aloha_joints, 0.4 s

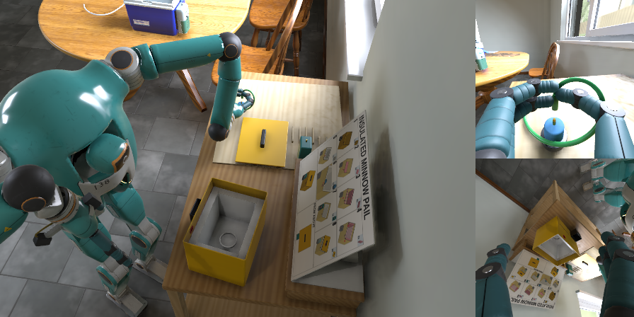R joints 95 75 -42 103 117 -102 -99, 404 -206 1223, 11 29 -95, -94 35 0, 126, tips 0 -75 146, 12 74 147, -12 74 147. L joints 84 72 -141 114 -127 114 92, 212 615 914, -19 98 -2, 98 19 -3, 0, tips 0 10 130, 12 -3 130, -12 -8 130. Torso joints 483. Base. Camera 834 -400 1942, -34 54 -77, 84 54 0
[1.461, 1.256, -2.453, 1.998, -2.218, 1.992, 1.598, 0.00, 0.000, 0.010, 0.130, 0.012, -0.003, 0.130, -0.012, -0.008, 0.130, 1.665, 1.316, -0.739, 1.804, 2.044, -1.788, -1.733, 1.00, 0.000, -0.075, 0.146, 0.012, 0.074, 0.147, -0.012, 0.074, 0.147, 0.483, 0.000, 0.000, 0.000]

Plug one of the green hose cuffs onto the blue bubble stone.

[1.461, 1.255, -2.454, 1.997, -2.218, 1.992, 1.598, 0.00, 0.000, 0.000, 0.123, 0.012, 0.004, 0.125, -0.012, 0.001, 0.126, 1.664, 1.316, -0.739, 1.804, 2.044, -1.788, -1.733, 1.00, 0.000, -0.075, 0.146, 0.012, 0.074, 0.147, -0.012, 0.074, 0.147, 0.483, 0.000, 0.000, 0.000]
